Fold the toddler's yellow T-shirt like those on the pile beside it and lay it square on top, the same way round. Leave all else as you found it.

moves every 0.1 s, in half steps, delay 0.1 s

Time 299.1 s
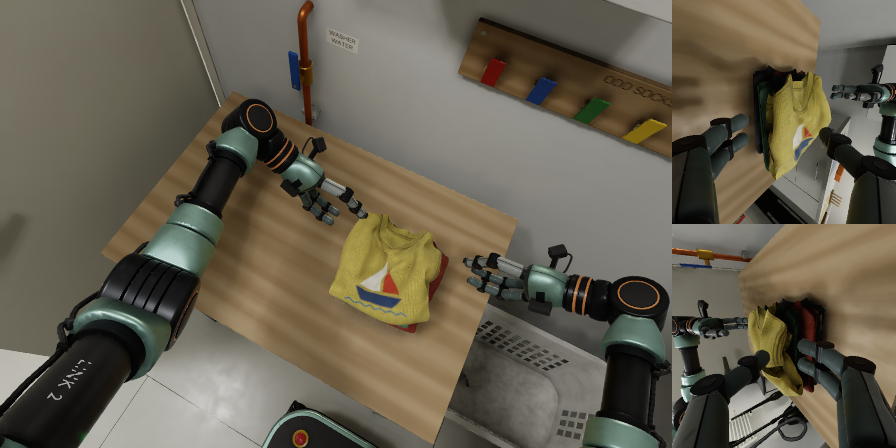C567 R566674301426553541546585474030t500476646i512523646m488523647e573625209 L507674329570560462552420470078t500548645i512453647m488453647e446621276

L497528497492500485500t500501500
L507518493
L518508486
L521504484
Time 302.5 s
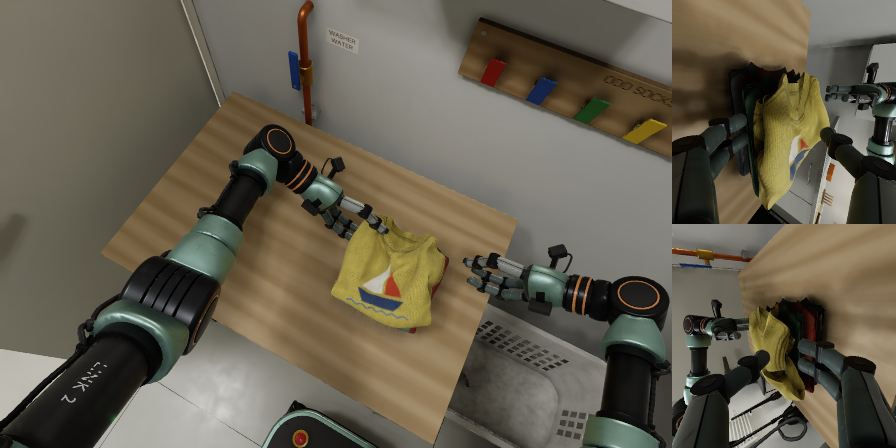C567 R566674301426553541546585475030t500476646i512523646m488523647e573625209 L518679323574554460547416473080t500549645i512452647m488452647e452623274

L507498493
hold
hold
hold
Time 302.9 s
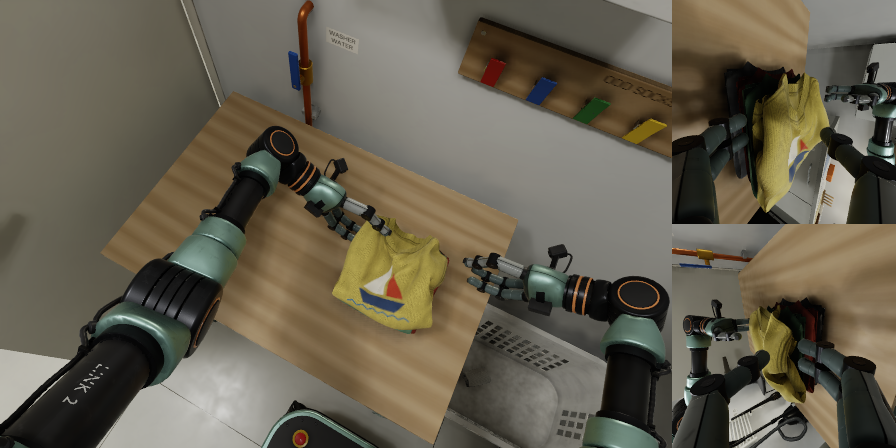C567 R566674301426553541546585475030t500476646i512523646m488523647e573625209 L519679322574554460547416473080t500549645i512452646m488452647e453623273

Li500501499
hold
R493490496501500501500t500498500i500502500m500502500 L496496499
R483476495503500503500 L486494503i500501500
R473466494503502506500t500497500i500503500m500503500 L479492508i500500501
R470462494503502506500 L478494509
R469462496503500506500t500497500i500503500m500503500 L478494509
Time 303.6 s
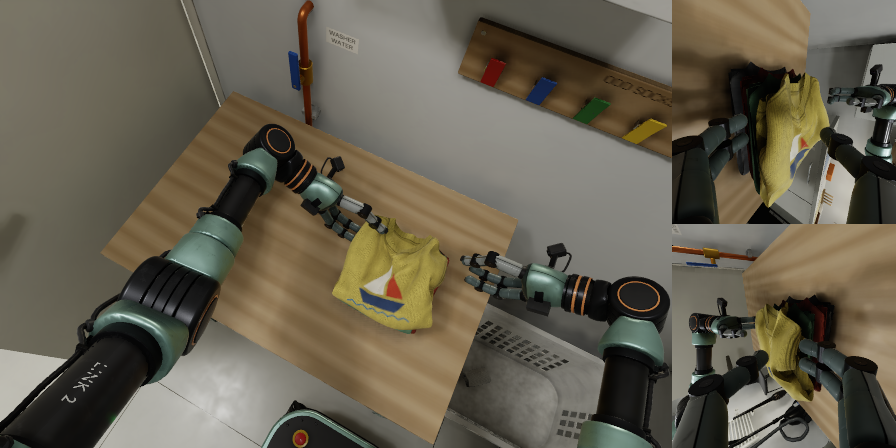C567 R563669301425550542544586476035t500473646i512525647m488525647e569628206 L516679324574554460547416473079t500549645i512452646m488452647e451622275

R469462496503498506500 L479494508
R470470497503500506500t500497500i500503500m500503500 L479488508
R470484500502500504500 L483482506
R466494501502500504500t500497500i500503500m500503500 L485476505
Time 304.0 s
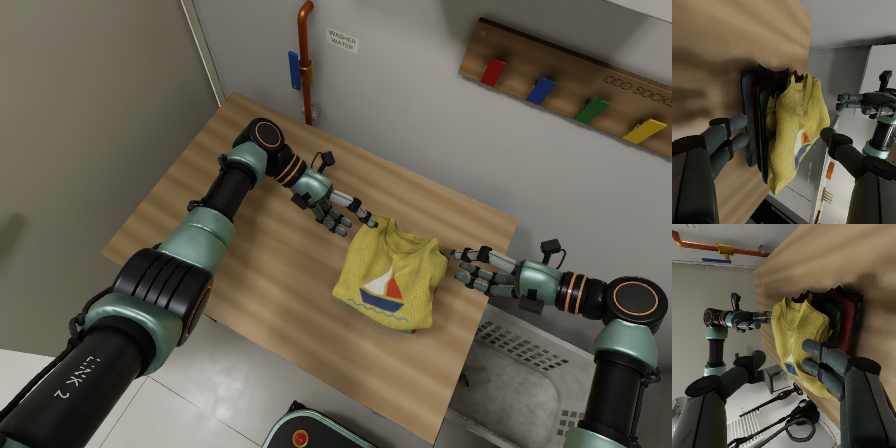C567 R556663301423547543541588477040t500470646i512528647m488528647e565630204 L512677326574554460547416473080t500549645i512452647m488452647e449621276

R466496504t500498500i500502500 L486474503
R468496503501500501500t500498500i500503500m500503500 L485474505
R468494503503500503500i500502500 L486474506
R468496503t500498500i500502500m500503500 L486472506
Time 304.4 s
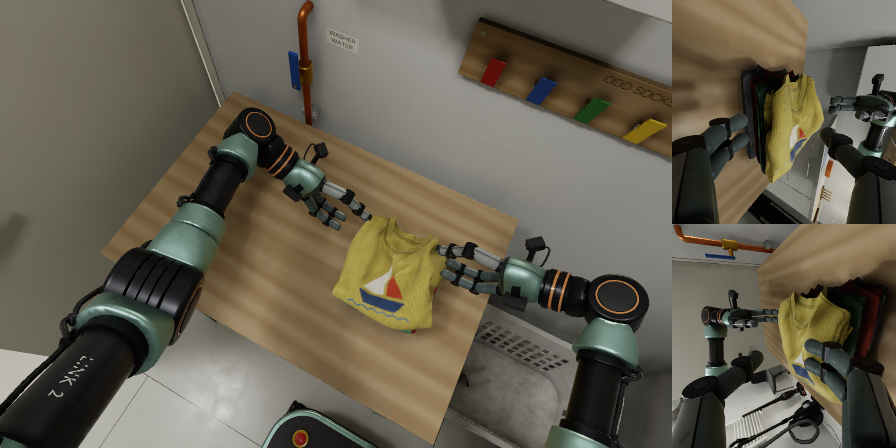C567 R549662302422545543540589478046t500468646i512531647m488531647e560631204 L509672328574554460547416473080t500549645i512452647m488452647e447621277

R468496503500500503500t500498500i500502500 L487472505
R473500503 L486474506
R486510501 L486474506
R496516499 L490478505
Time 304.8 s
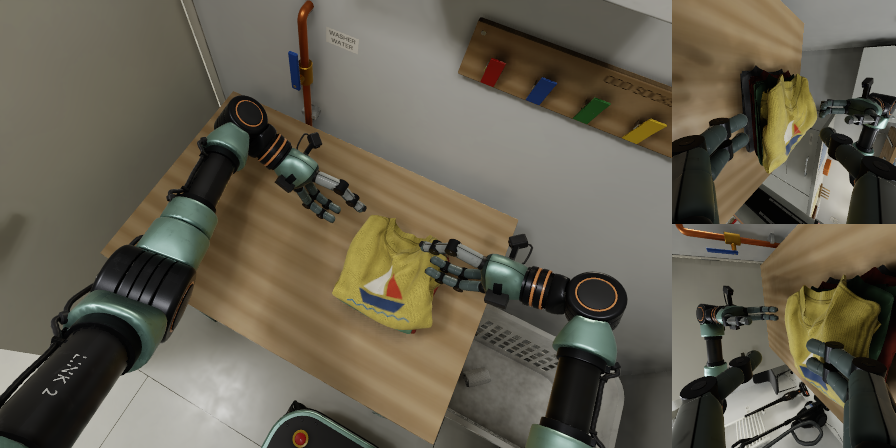C567 R543662303422544543538590478049t500466646i512533647m488533647e557631205 L506668330574554460547416473080t500549645i512452647m488452647e444620278

R499518499 L496488499
R499518499
R499520499
R499518499
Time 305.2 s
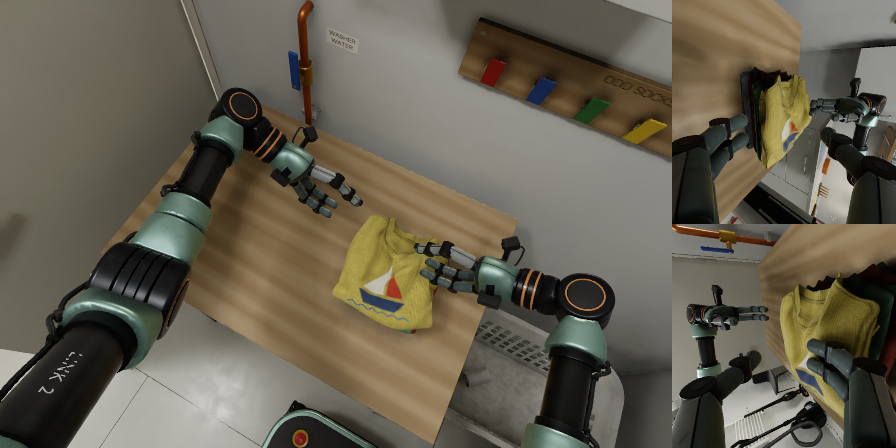C567 R543667304421544543538590478049t500466646i512533647m488533647e557631206 L505666331574554460547416473080t500549645i512452647m488452647e444620278

R499518499
R499518499
R499518499
R500514497 L500496497
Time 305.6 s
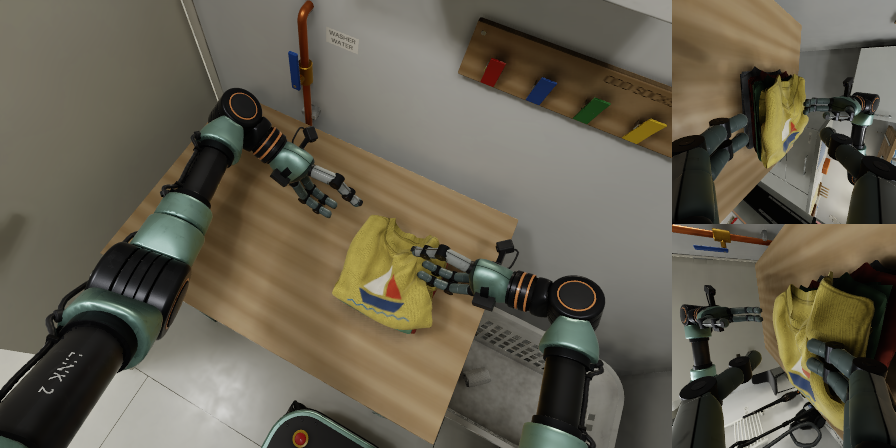C567 R542671304421544543538590478049t500466646i512533647m488533647e558630206 L505666331574554460547416473080t500549645i512452647m488452647e444620278

hold
hold
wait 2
R498500496
R498502496
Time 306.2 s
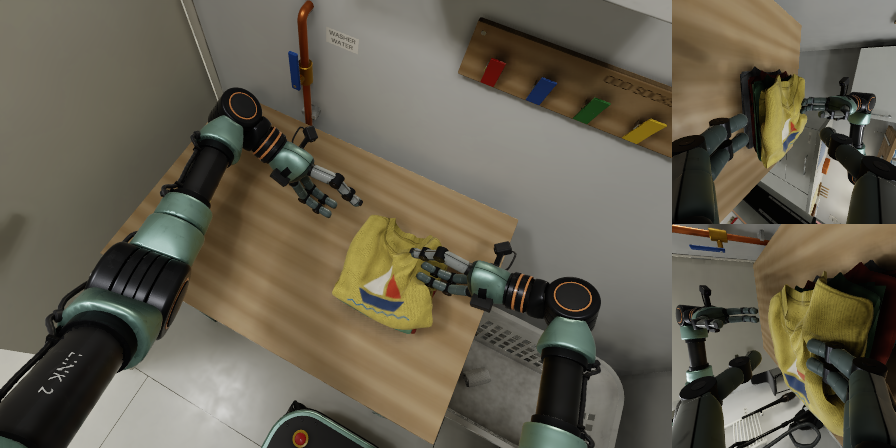C567 R543672304422544543539590478049t500466646i512533647m488533647e558630206 L505666331574554460547416473080t500549645i512452647m488452647e444620278

R500504497m500501499
Rt500499500i500501500
R500492497m500502500
R500482497t500498500i500502500m500504500
